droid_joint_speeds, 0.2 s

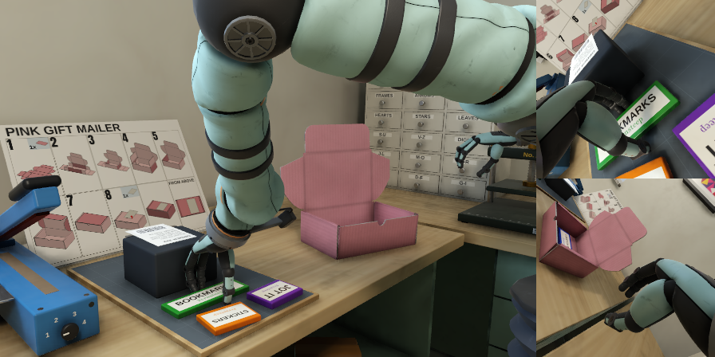R joints 97 94 -106 117 -19 3 102, 525 -249 960, 38 22 -90, 58 70 42, 36, tips 13 15 105, 18 63 106, 4 63 105. L joints 90 98 -118 116 42 -41 106, 455 443 821, 0 0 -100, -95 -31 0, 52, tips 13 -7 105, 18 -72 105, 4 -72 105. Torso joints 208. Base. Camera -162 688 1118, 86 -48 -17, -49 -87 1

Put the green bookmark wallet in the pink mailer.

[0.00, 0.00, 0.00, 0.00, 0.00, 0.00, 0.00, 0.56, 0.000, 0.000, 0.000, 0.000, 0.000, 0.000, 0.000, 0.000, 0.000, 0.00, 0.00, 0.00, 0.01, 0.00, -0.01, 0.01, 0.45, 0.001, -0.016, 0.000, 0.000, 0.008, 0.000, 0.000, 0.008, 0.000, 0.000, 0.000, 0.000, 0.00]
